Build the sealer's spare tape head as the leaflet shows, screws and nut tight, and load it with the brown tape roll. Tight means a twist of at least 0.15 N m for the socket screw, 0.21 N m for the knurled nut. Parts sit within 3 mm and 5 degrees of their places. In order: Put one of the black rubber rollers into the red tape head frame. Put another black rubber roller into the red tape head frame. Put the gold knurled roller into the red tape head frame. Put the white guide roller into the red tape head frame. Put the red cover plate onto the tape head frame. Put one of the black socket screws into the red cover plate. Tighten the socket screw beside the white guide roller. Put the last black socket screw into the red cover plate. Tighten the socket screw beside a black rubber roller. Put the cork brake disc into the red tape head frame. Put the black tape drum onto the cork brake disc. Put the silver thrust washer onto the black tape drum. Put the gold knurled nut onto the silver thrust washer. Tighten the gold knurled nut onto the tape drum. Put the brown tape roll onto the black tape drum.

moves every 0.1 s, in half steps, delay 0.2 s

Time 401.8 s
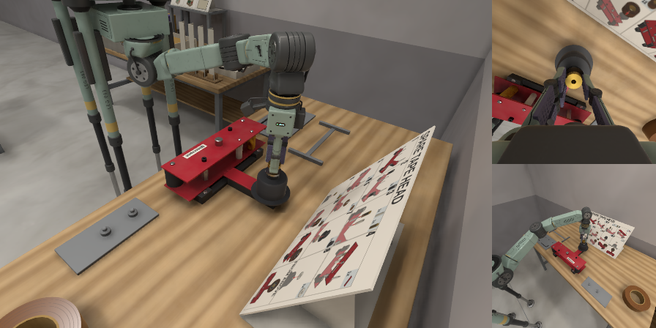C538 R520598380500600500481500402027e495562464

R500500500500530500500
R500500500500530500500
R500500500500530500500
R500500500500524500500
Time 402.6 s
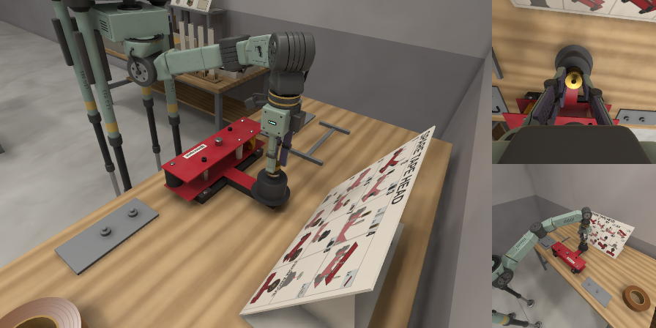C538 R520598380500600500448500415027e495562463

hold
hold
hold
hold
hold
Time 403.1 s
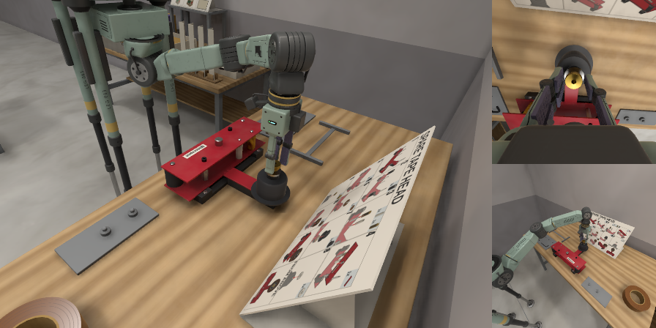C538 R520598381500600500448500415042e495562463

hold
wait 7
R500500500500486500500
R500500500500462500500
R500500500500444500500
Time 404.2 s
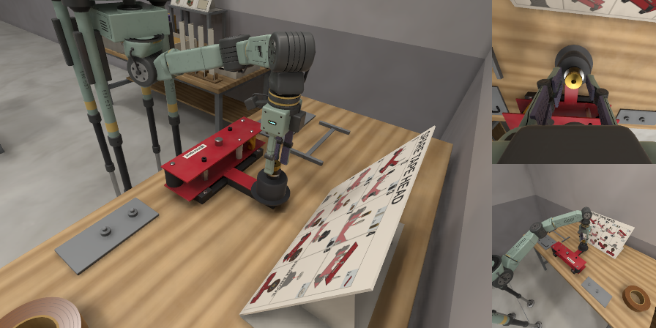C538 R520598380500600500449500414042e495562463

R500500500500440500500
R500500500500438500500
R502500501500440500500
R502500501500438500500
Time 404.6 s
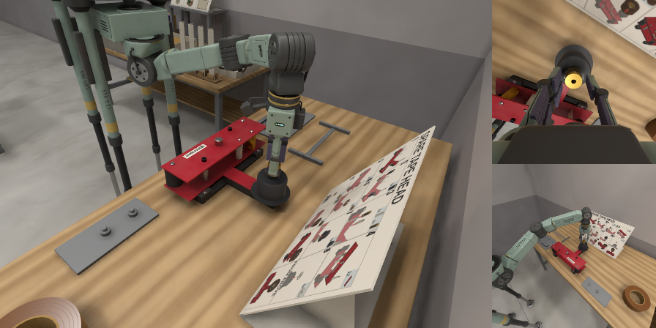C538 R520598380500600500493500400042e495562464

R499500502500438500500
R497500501500438500500
R500500500500440500500
R500500500500440500500
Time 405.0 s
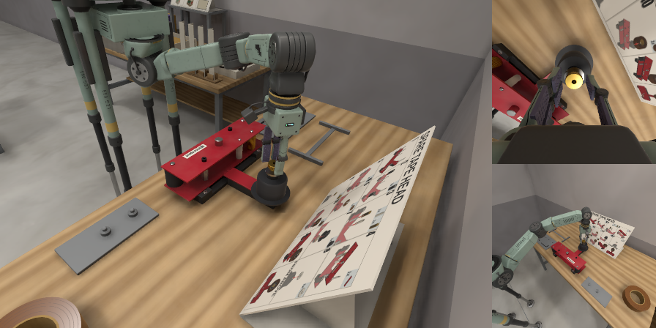C538 R520598381500600500539500408042e495561464

R500500500500440500500
R500500500500438500500
R500500500500440500500
R500500500500438500500
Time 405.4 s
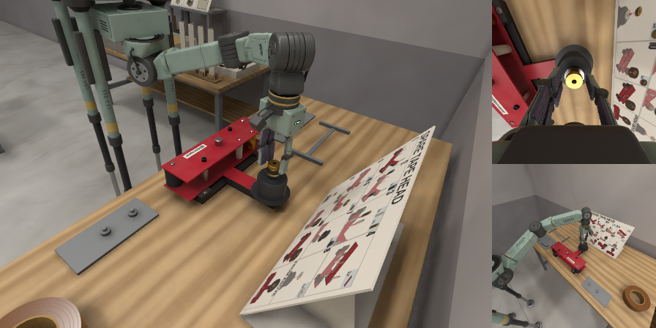C538 R520598381500600500576500435042e495560464

R500498500500438500500
R503498499500440500500
R501500498500440500500
R500502500500438500500
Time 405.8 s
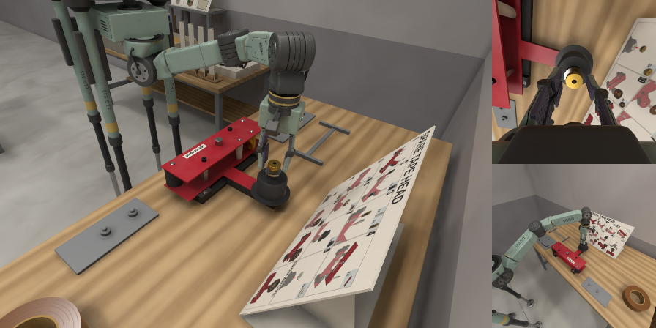C538 R520598381500600500597500476042e494559464

R499500502500438500500
R499500502500440500500
R500500500500440500500
R500500500500438500500
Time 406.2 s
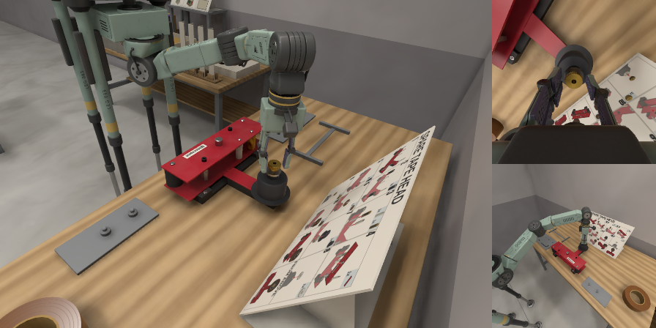C538 R520598381500600500598500521042e494558465

R500500500500438500500
R500500500500440500500
R500500500500440500500
R500500500500440500500
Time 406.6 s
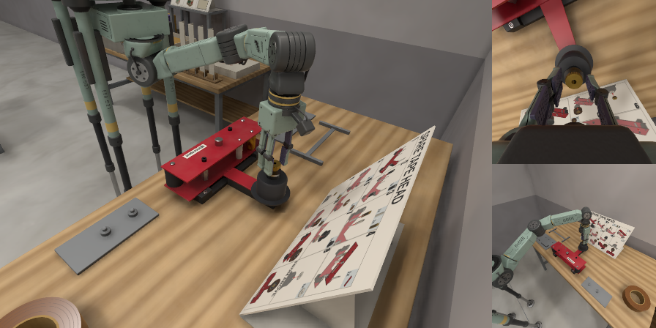C538 R520598381500600500577500563042e494557465

R500500500500452500500
R500500500500478500500
hold
hold
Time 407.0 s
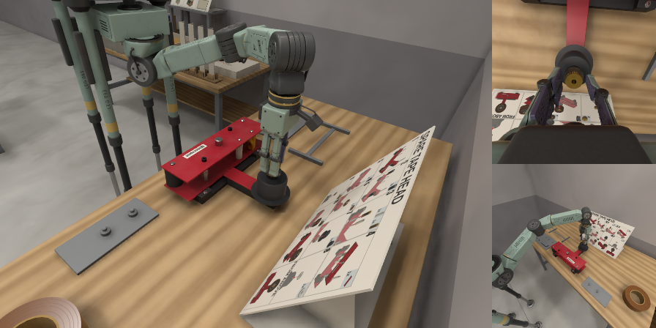C538 R520598381500600500552500585042e493556465

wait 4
R500500500500500500460
R500500500500500500460
R500500500500500500460
R500500500500500500466
hold
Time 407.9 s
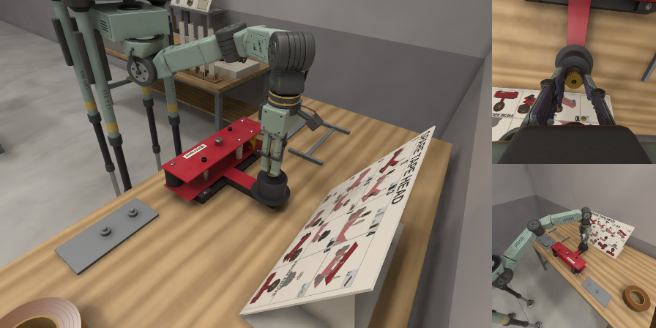C538 R520598381500600500553500585028e493556465

hold
hold
hold
hold
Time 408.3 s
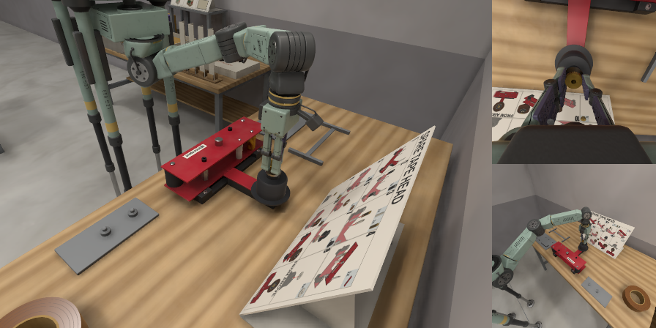C538 R520598381500600500553500585027e493556465

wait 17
R500500500500518500500
R500500500500548500500
R500500500500570500500
R500500500500576500500
R500500500500576500500
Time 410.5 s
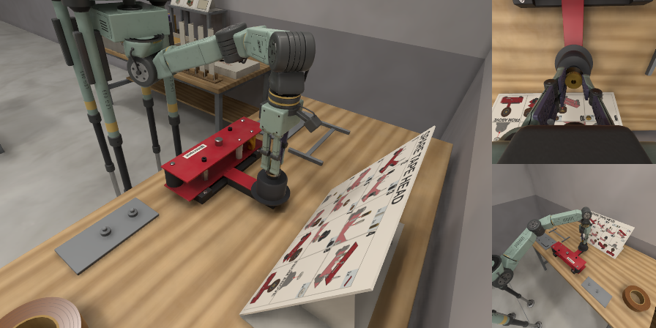C538 R520598381500600500571500570027e494557465

R500500500500576500500
R500500500500578500500
R500500500500576500500
R500500500500576500500
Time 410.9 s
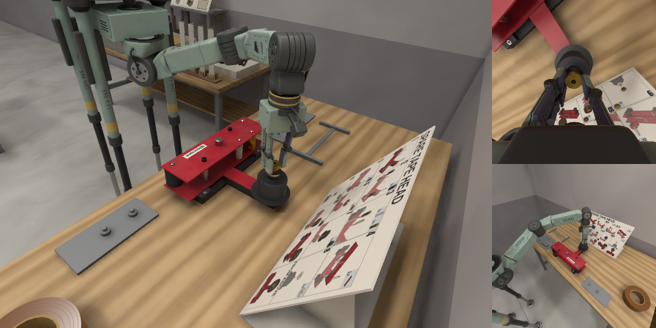C538 R520598381500600500598500519027e494558464

R500500500500576500500
R500500500500576500500
R500500500500578500500
R500500500500578500500
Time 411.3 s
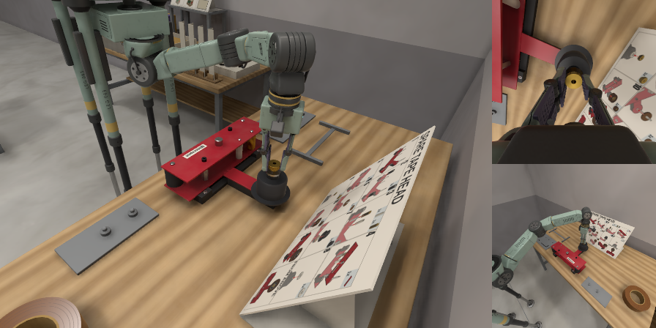C538 R520598381500600500593500463027e494560464

R500500500500576500500
R500500500500576500500
R500500500500576500500
R500500500500576500500
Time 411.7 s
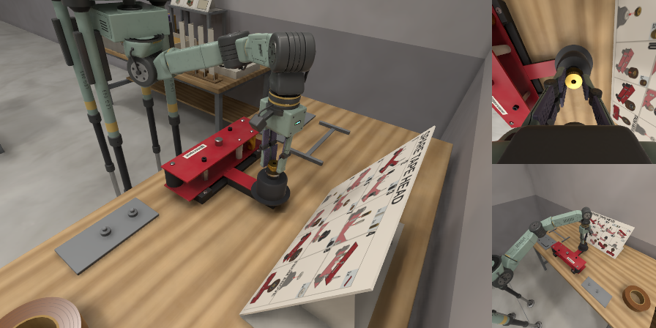C538 R520599380500600500556500417027e495561464

R500500500500578500500
R500500500500576500500
R500500500500576500500
R500500500500576500500
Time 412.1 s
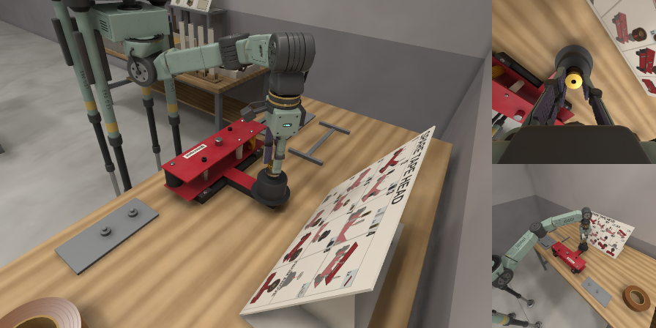C538 R520599380500600500502500400027e495562464

R500500500500578500500
R500500500500578500500
R500500500500576500500
R500500500500560500500
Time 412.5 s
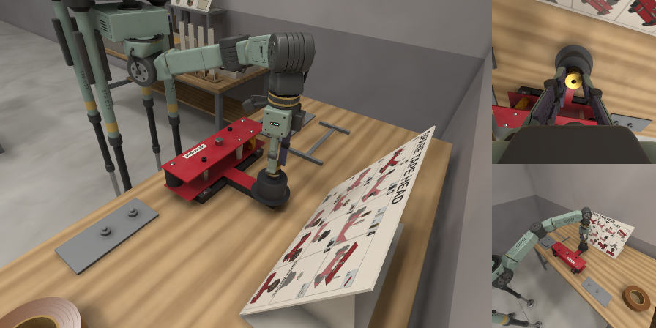C538 R520599381500600500447500415027e495563464

R500500500500530500500
hold
hold
R500500500500500500515
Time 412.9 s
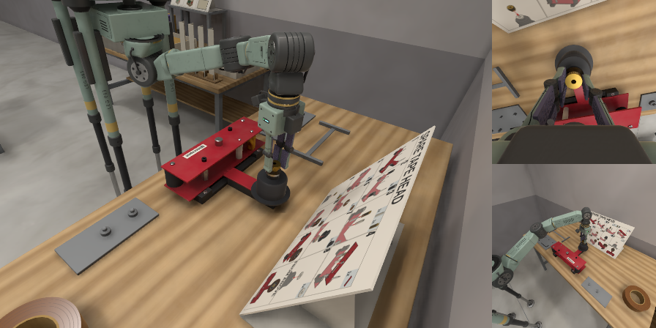C538 R520599381500600500422500438027e495563464

hold
hold
hold
hold
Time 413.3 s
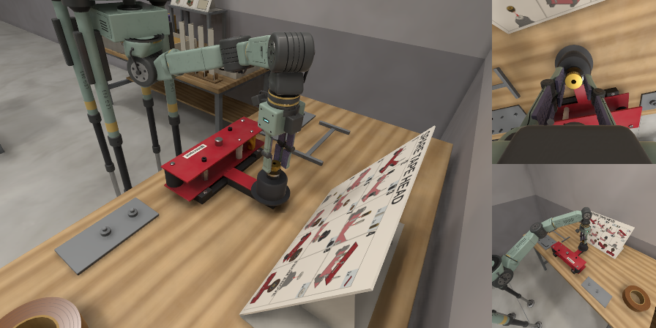C538 R520599381500600500422500438043e495563464

hold
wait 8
R500500500500486500500
R500500500500462500500
R500500500500444500500
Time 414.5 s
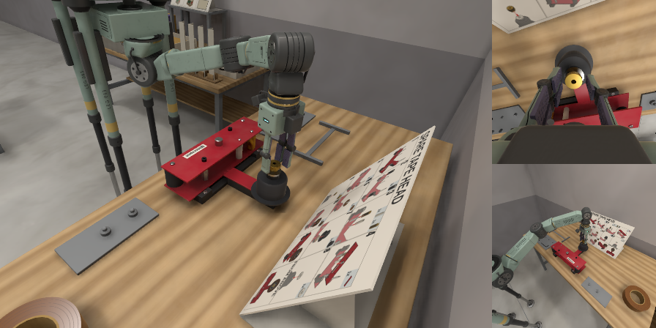C538 R520599381500600500422500437042e495563464

R500500500500440500500
R500500500500438500500
R500500500500440500500
R502500501500438500500
